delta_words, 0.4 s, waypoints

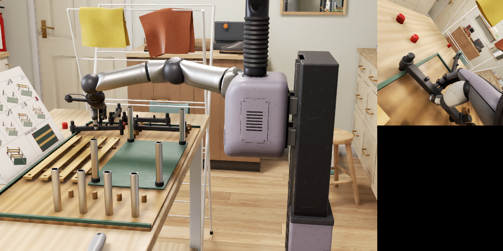R -333 516 1810, 0 100 0, 7 0 100, 13, tips 12 25 105, 20 51 106, 5 51 106, -8 34 55. Base. Camera 556, 0 27 96, 100 0 0

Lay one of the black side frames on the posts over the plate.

R right 2 up 24 near 1 ccw 1 close 13t501514496i499494498m500496497r500500497 B500500500
